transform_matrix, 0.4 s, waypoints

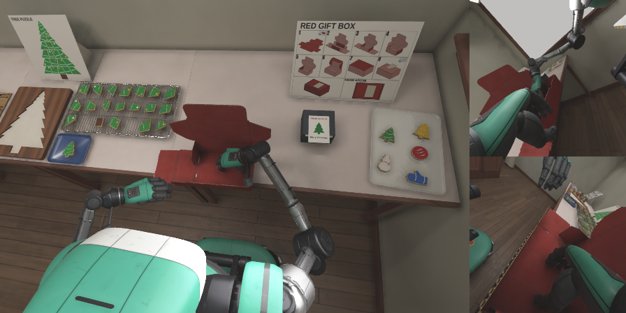R 461 -45 817, 1 1 -100, 5 100 1, 64, tips 15 6 124, 21 85 125, 4 85 125, -13 87 122, -27 89 109. L 311 177 896, 18 -38 -91, -35 84 -42, 25, tips 15 -27 124, 21 -67 126, 4 -67 125, -12 -68 121, -27 -70 109. Base. Camera 149 -210 1764, 36 16 -92, 13 -98 -12
right matrix: -0.999 0.048 0.010 0.461 0.048 0.999 0.010 -0.045 -0.010 0.010 -1.000 0.817; gripper: 0.064; thumb: 0.015 0.006 0.124; index: 0.021 0.085 0.125; middle: 0.004 0.085 0.125; ring: -0.013 0.087 0.122; little: -0.027 0.089 0.109
left matrix: -0.920 -0.348 0.179 0.311 -0.391 0.840 -0.377 0.177 -0.019 -0.417 -0.909 0.896; gripper: 0.025; thumb: 0.015 -0.027 0.124; index: 0.021 -0.067 0.126; middle: 0.004 -0.067 0.125; ring: -0.012 -0.068 0.121; little: -0.027 -0.070 0.109
base: 0.000 0.000 0.000

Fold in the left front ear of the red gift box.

right matrix: -0.999 0.047 0.003 0.460 0.047 0.999 0.012 -0.046 -0.003 0.012 -1.000 0.804; gripper: 0.062; thumb: 0.015 0.009 0.124; index: 0.021 0.085 0.126; little: -0.027 0.090 0.109
left matrix: -0.925 -0.344 0.160 0.308 -0.379 0.842 -0.385 0.176 -0.002 -0.417 -0.909 0.843; gripper: 0.026; ring: -0.012 -0.067 0.121
